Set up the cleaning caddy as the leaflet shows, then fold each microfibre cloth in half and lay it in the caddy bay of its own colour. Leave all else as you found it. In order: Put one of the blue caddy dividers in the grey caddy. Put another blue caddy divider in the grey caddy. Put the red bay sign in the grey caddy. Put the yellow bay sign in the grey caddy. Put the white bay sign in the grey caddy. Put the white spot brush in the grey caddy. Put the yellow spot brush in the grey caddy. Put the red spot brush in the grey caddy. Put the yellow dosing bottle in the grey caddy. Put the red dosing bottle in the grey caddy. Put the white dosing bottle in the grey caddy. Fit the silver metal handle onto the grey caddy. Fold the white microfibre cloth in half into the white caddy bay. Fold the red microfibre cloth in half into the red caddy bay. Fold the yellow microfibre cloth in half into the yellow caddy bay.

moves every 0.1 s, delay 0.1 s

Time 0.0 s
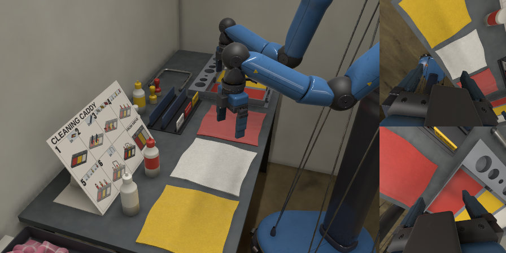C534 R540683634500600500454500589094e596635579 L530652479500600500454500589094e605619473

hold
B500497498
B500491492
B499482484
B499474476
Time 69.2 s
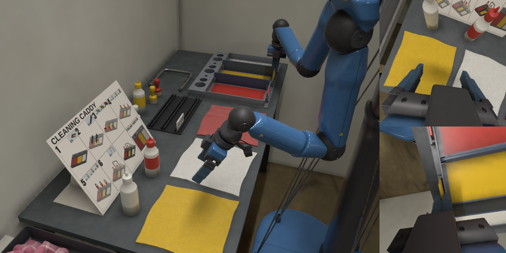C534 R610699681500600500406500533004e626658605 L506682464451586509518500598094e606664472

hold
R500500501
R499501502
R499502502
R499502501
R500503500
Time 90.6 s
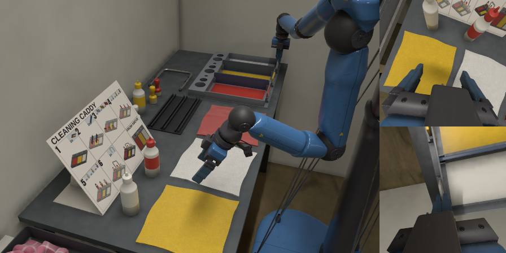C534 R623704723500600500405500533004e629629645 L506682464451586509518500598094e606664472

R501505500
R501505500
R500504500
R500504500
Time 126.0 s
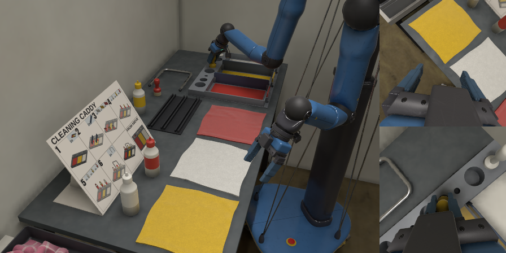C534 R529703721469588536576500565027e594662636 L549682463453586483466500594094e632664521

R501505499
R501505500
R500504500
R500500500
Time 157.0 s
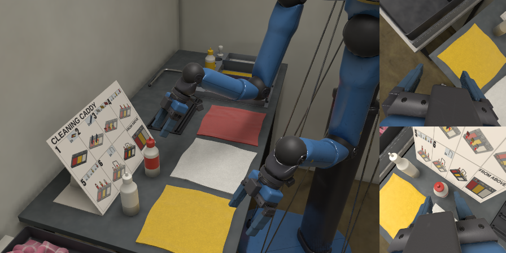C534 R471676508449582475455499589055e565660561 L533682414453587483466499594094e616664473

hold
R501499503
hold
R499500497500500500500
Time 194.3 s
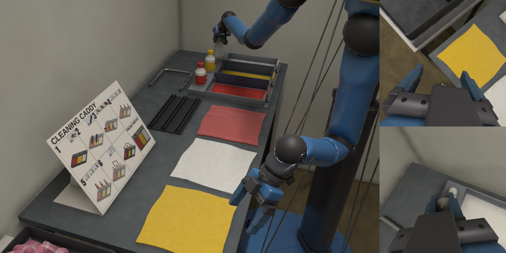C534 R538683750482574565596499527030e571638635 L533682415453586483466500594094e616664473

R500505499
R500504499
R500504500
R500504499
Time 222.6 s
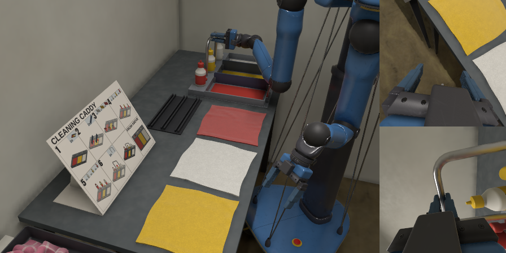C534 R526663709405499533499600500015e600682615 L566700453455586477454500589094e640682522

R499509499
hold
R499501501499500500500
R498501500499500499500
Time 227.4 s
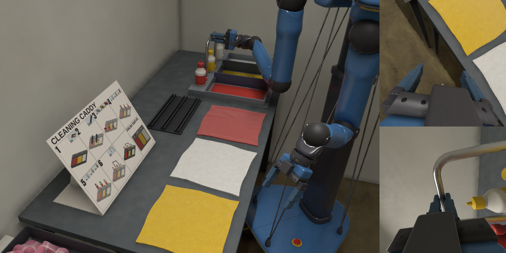C534 R526663709405496532496600501015e601682615 L566700453455586477454500589094e640682522

hold
hold
hold
R500499500
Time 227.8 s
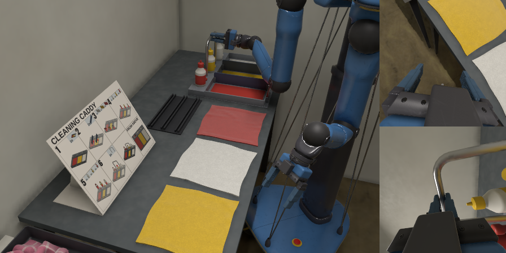C534 R526663710405496532496600500015e600682615 L566700453455586477454500589094e640682522

hold
hold
hold
hold
R501500500500500500524
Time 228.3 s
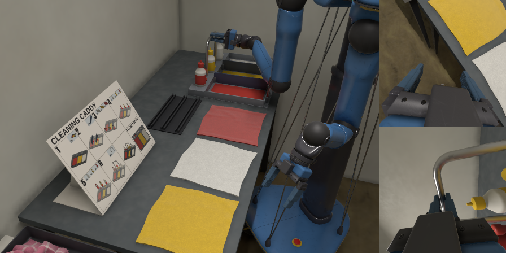C534 R526663710405497532497600500015e601682615 L566700453455586477454500589094e640682522

hold
hold
hold
hold
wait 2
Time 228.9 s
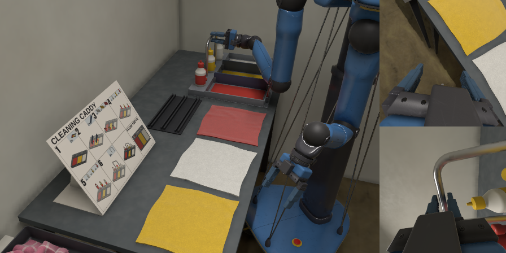C534 R526663710405497533497600500038e600682615 L566700453455586477454500589094e640682522

hold
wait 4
R501500500
R503502500
R506503500501500499500
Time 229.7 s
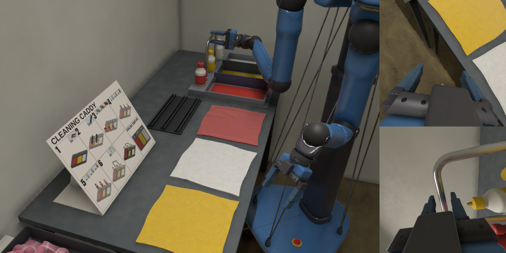C534 R526663710406497533497600500039e601682615 L566700453455586477454500589094e640682522

R508501499
R510500499500500500500
R512500500
R512500500
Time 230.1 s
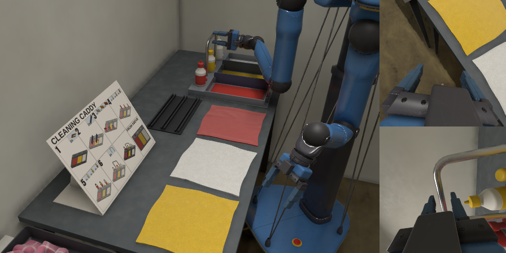C534 R530663710406497533497600501039e601682614 L566700453455586477454500589094e640682522

R510500500
R508500500
R506500500
R503500500
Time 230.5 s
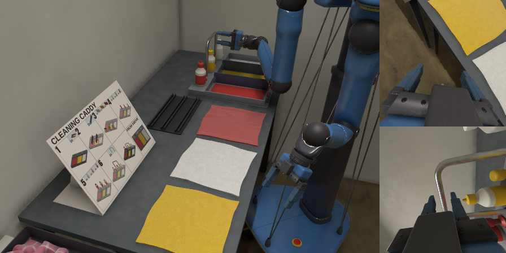C534 R534663710406497533497600501039e601682613 L566700453455586477454500589094e640682522

hold
hold
hold
R500497500e500497500 L500497500e500497500
R500491500e500491500 L500491500e500491500
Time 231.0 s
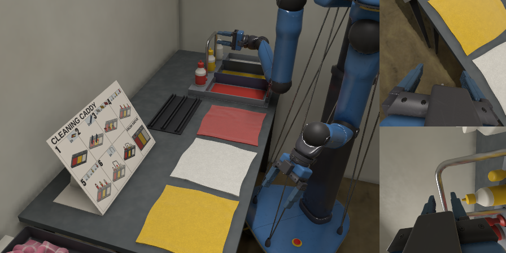C534 R535663710406497533497600501039e600682613 L566699453455586477454500589094e640681522

R500485500e500485500 L500485500e500485500
R500480500e500481500 L500480500e500481500
R500475500e500479501 L500476500e499480499
R500475500e500479501 L500475500e499480498
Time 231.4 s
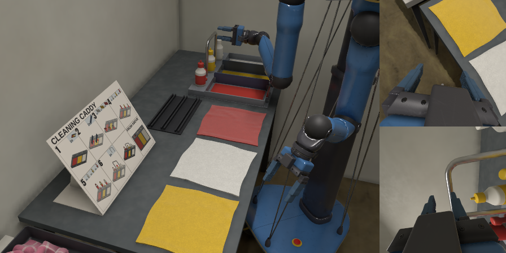C534 R535654710406497533497600501039e600674613 L566690453455586477454500589094e640674521

R500478500e500480501 L500478500e499480499
R500480500e500480500 L500480500e500480500
R500480500e500480500 L500480500e500480500
R500480500e500480500 L500480500e500480500
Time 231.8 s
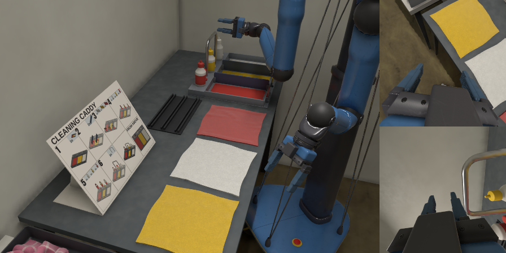C534 R535646710406497533497600501039e600667613 L566682453455586477454500589094e640667521

R500480500e500480500 L500480500e500480500
R500480500e500480500 L500480500e500480500
R500480500e500480500 L500480500e500480500
R500481500e500480500 L500481500e500480501
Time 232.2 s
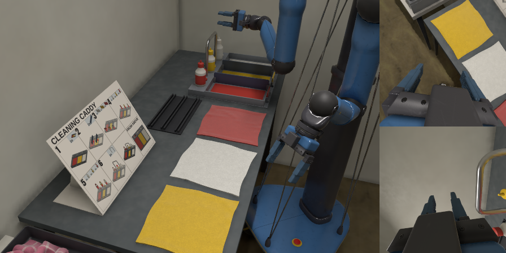C534 R535636710406497533497600501039e600656613 L566672453455586477454500589094e640656521

R501481500e500480500 L500481500e500480501
R501480500e500480500 L501480500e500480500
R500480500e500480500 L501480500e500480500
R500481500e500480500 L500482500e501480501
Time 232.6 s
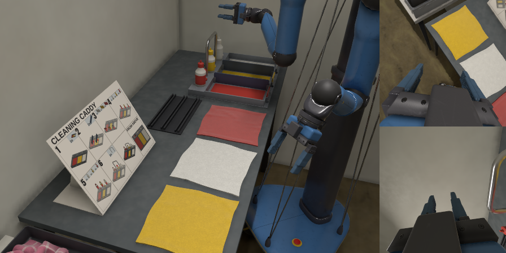C534 R535628710406497533497600501039e600649613 L566664453455586477454500589094e640649521

R500485500e500480499 L500485500e502480502
R500491500e500485499 L500490500e502485502
hold
R500499500
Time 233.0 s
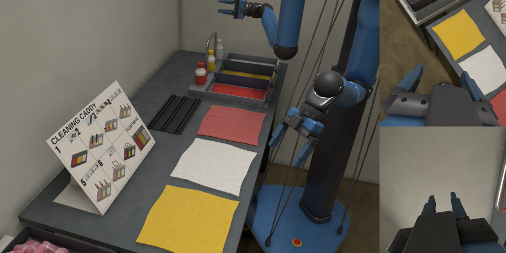C534 R535623710406497533497600501039e600641613 L566659453455586477454500589094e640641522

hold
hold
hold
R493502495501498498521 L498500501500499500466
R485506489502495496500 L496502503501498499500
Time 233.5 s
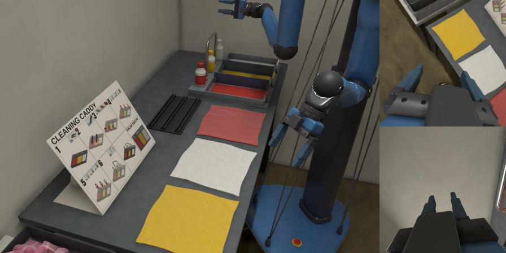C534 R535623709405497532498600501039e601641613 L566659453455586477454500589094e640641522

R478510482503491494500 L494505505501498498500
R472513476504489493500 L491506506502497498500
R467515474505488492500 L489507507502497498500
R465516473505487491500 L489507508502497498500
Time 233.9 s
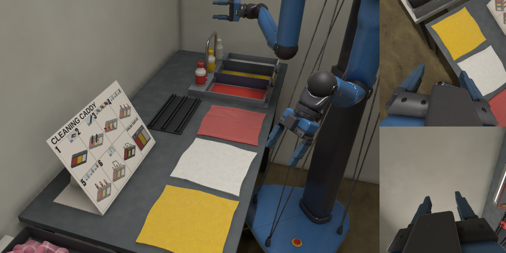C534 R526627702402504521505600506060e601641613 L563661455458588477451499587080e640641520

R466517472505487490500 L489507507502496498500
R468517470504487490500 L490507507502496498500
R470517468505487491500 L490507508502497498500
R472517467506486492500 L490507508502497498500
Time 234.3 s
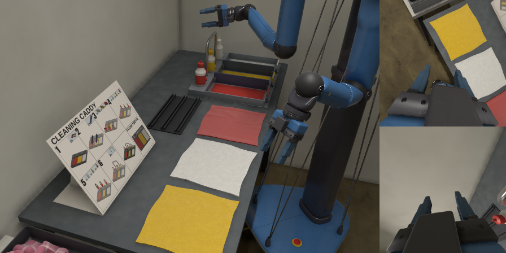C534 R510634689402517503517597515060e600641617 L558664459463590477446499584060e638641518

R474518465506486492500 L490506507502496498500
R476519464506486492500 L490506507502496498500
R478518462507486492500 L490506507502497498500
R480517462507486492500 L490507508502497498500
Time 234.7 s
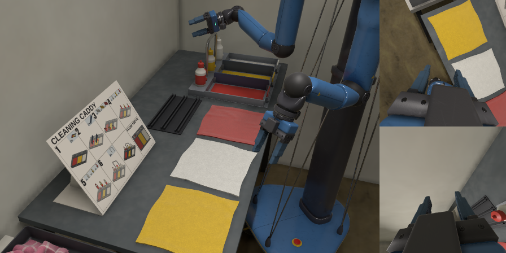C534 R497644672407531482525592531060e598641620 L553668463467592478440498580060e635641516

R482516462507486493500 L489507508502496498500
R484516461507486493500 L489507508502496498500
R487517461507486493500 L490506507502497498500
R489517460507486494500 L490506507502497498500
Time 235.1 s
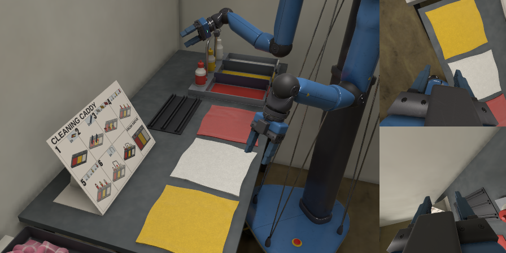C534 R490650657415543469527586544060e596641621 L549671466471593479436498577060e633641514

R492516460508486494500 L490507508502496498500
R494516459508486494500 L490507509502496498500
R496516460508486495500 L489507508502497498500
R497516461508486495500 L489507508502497498500
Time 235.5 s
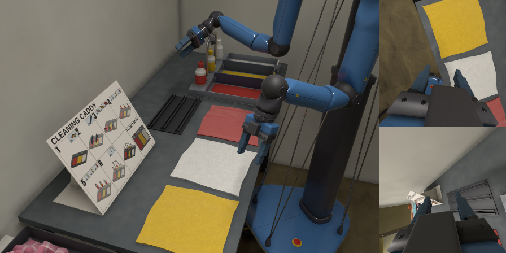C534 R485659636429556457523576561060e594641621 L544674470476595480431498573060e627641512

R498517462508486495500 L489507508502496499500
R500517463507486495500 L490507508502496499500
R501516463508485496500 L490507507502497498500
R502516463508485496500 L489506507502497498500
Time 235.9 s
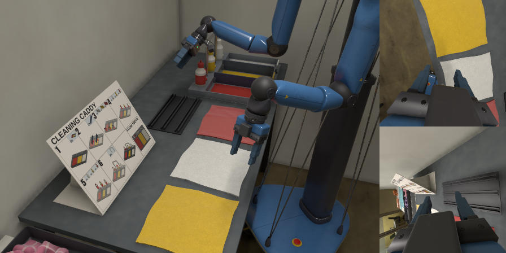C534 R485667619444567451513566574060e591641621 L539677473480596482427498569060e623640511

R505515465508486496500 L489506507502496498500
R507513466508486497500 L489506507502496498500
R509513466509486498500 L490507508502496498500
R510513466509486497500 L490507509502497498500
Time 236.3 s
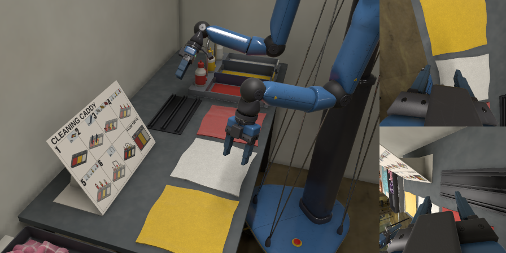C534 R486673605457575449501556583060e589640620 L535680476483597483424498565060e619639510

R511514467508485497500 L490507509502497498500
R512514468508485497500 L490507507502496498500
R512513468508486497500 L491508507502496498500
R513512467509486498500 L490508508503497498500
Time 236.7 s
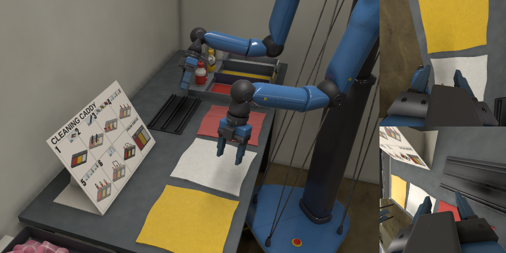C534 R491679590472583452484545588060e587640618 L530684479488598485420499560060e613638510

R514511469509485499500 L491508507503497498500
R516511472508485499500 L491507506502496498500
R517512473508486499500 L491508507502496498500
R518512474509486500500 L490509508502497499500
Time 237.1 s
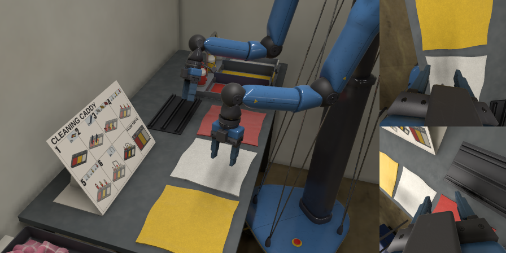C534 R498685575485590460462532587060e585640614 L525688483493599488416500555060e606636509

R518511475509485500500 L491509507502497499500
R518511475508485499500 L491509507502497499500
R519512475508486499500 L492510507503497499500
R520512476509486500500 L492510506503497499500
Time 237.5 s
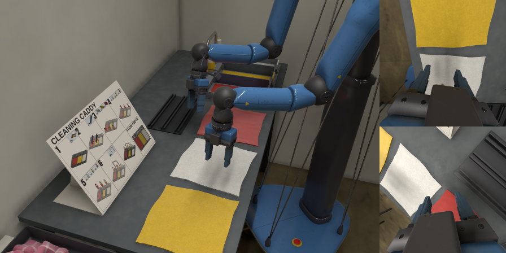C534 R505690565493595469446522581060e584640612 L522692486495599491414500551060e603635509

R521513477509485500500 L492511506502496499500
R520514477508485501500 L492511507502497499500
R519514478508486502500 L492510507503497499500
R520514480508486502500 L492511506503497499500
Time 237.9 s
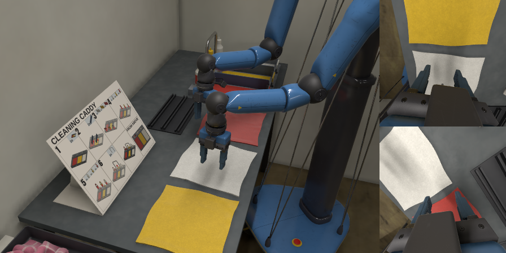C534 R514696554498598481428511569060e583639607 L518697489497600494412500547060e598633508

R521515480508485501500 L492511506502497499500
R521515480508486501500 L493511507502497499500
R519513483507487501500 L493509506502497500500
R517511486506489501500 L494508504502497500500
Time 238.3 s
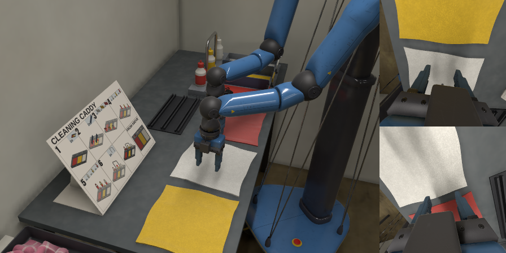C534 R524704544498600495413501550060e583638601 L514703492499600498409500542060e591630508

R513508490505492501500 L496505503
R508505494503495501500 L497503502501499500500
R504502498501497500500 L498501502
hold
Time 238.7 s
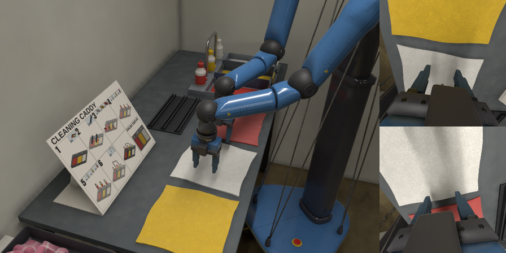C534 R529707541497600501409496541060e583638599 L512705493500600500408500540060e589628507

hold
hold
R502502499 L500503500
R504504498 L500507499
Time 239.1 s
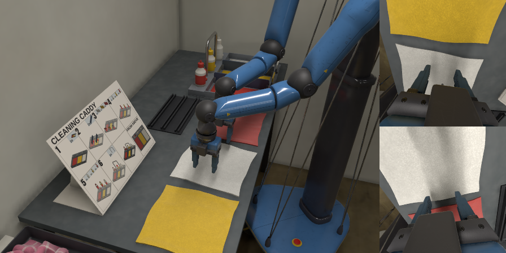C534 R529707541497600501408497540060e583638599 L512705493500600500408500540060e589628507

R505507498499501499500 L500510499
R506509498499501498500 L501512499
R507511498499500498500 L501514500
R507512497 L501514500
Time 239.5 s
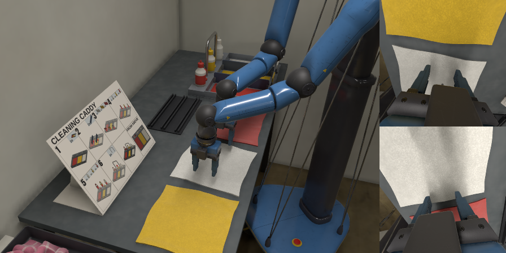C534 R531711539499600500409499540060e584638599 L512710493500600500408500540060e587627507

R505511498500500499500 L501513500
R502509499 L501511500
R500507499 L500508500
R500505500 L499505500
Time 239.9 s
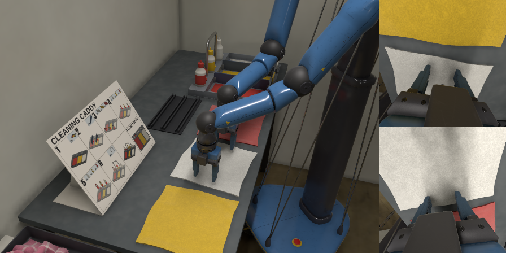C534 R533716539500600500409500540060e583637598 L513716493500600500408500540060e585625506

R501502500
hold
hold
hold
R500501500 L500501500
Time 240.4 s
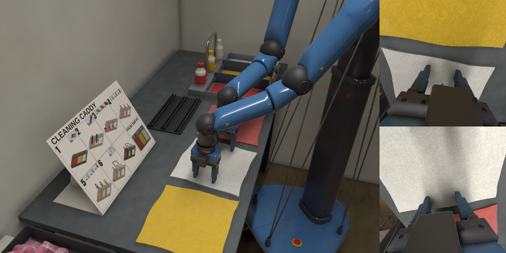C534 R533717539500600500409500540060e583637598 L512717493500600500408500540060e584625506

R500502500 L500502500
R500502500 L500503500
R500502500 L501503500
R500503500 L501503500
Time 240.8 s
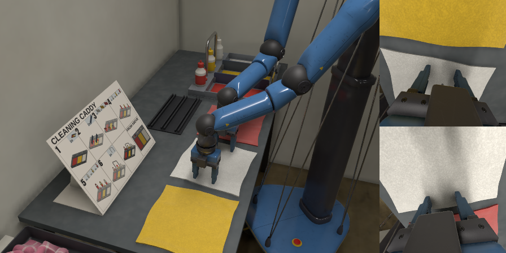C534 R533717539500600500409500540060e583637597 L512718493500600500408500540060e583624506

R500503500
R500503500
L500503500500500499500
hold
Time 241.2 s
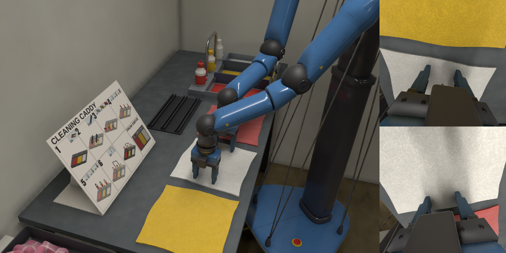C534 R533718539500600500408500540060e582637597 L512718493499600500408499540060e583624506

L501503500
hold
hold
R500502500500500500497 L501503500500500500497
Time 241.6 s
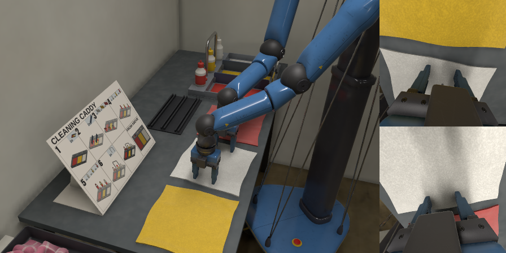C534 R533718539500600500408500540060e582637597 L512718493500600500408500540060e583624506

hold
R500503500
R500503500500500500497 L500503500500500500497
hold
